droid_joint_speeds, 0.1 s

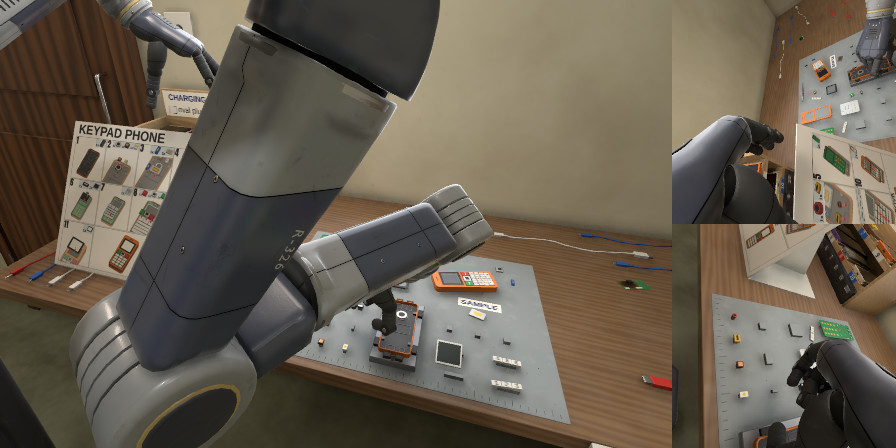R joints 54 -27 -23 111 26 -85 -89, 289 -161 881, -2 -1 -100, 60 80 -2, 25, tips 16 19 107, 16 73 108, 6 43 74, -10 40 66, -21 39 59. L joints 62 61 -63 107 86 -90 -29, 429 196 1153, 0 0 -100, -42 91 0, 96, tips 15 12 123, 21 -106 124, 4 -106 125, -13 -107 122, -28 -104 102. Torso joints 731. Base. Camera -141 -245 1294, 83 25 -49, 29 -96 1

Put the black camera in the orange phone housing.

[-0.13, 0.09, -0.40, -0.24, -0.08, -0.24, -0.51, 0.89, 0.007, 0.050, -0.006, 0.003, -0.036, 0.006, 0.000, 0.000, 0.000, 0.000, 0.000, 0.000, 0.000, 0.000, 0.000, 0.00, 0.01, 0.01, 0.00, 0.01, -0.01, 0.00, 0.00, 0.000, 0.000, 0.000, 0.000, 0.000, 0.000, 0.000, 0.000, 0.000, 0.000, 0.000, 0.000, 0.000, 0.000, 0.000, -0.006, 0.000, 0.000, 0.00]
